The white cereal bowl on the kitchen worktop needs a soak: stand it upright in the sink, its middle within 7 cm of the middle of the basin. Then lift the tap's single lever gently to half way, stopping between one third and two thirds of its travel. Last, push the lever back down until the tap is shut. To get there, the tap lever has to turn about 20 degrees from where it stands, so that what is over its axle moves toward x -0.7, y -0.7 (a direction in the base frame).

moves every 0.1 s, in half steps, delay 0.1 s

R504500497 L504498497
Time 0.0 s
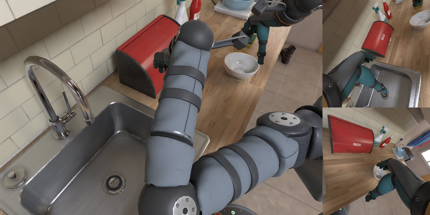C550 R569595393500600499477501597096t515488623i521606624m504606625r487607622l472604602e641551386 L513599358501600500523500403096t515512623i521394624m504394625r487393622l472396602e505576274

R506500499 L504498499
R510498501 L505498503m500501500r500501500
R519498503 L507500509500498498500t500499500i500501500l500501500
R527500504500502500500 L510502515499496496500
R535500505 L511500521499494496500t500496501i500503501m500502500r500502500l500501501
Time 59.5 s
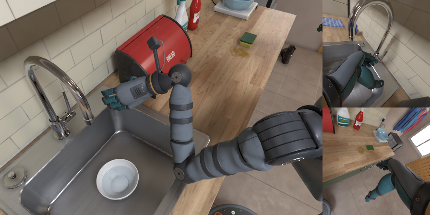C550 R641596412499600499495501600096t515488623i521606624m504606625r487607622l472604602e703573371 L469621377448557563575495566059t514490624i521416626m504416625r488415622l473413609e523645321

hold
hold
hold
hold
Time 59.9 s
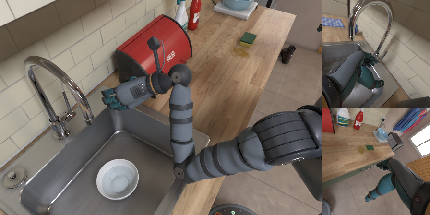C550 R641596413499600499495501600096t515488623i521606624m504606625r487607622l472604602e703573371 L469621377448557563575495566059t514490624i521416626m504416625r488415622l473413609e523645321

hold
hold
hold
hold
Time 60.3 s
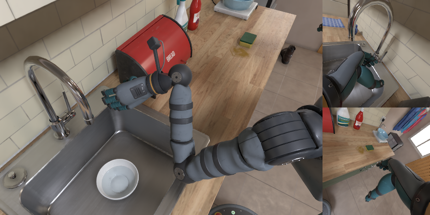C550 R641596413499600499495501600096t515488623i521606624m504606625r487607622l472604602e703573371 L469621377448557563575495566059t514490624i521416626m504416625r488415622l473413609e523645321

hold
hold
hold
hold
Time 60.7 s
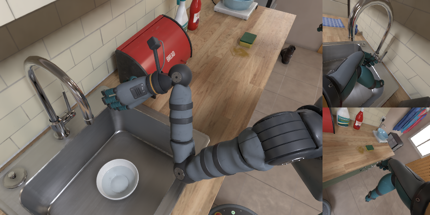C550 R641596413499600499495501600096t515488623i521606624m504606625r487607622l472604602e703573371 L469621377448557563575495566059t514490624i521416626m504416625r488415622l473413609e523645321

done
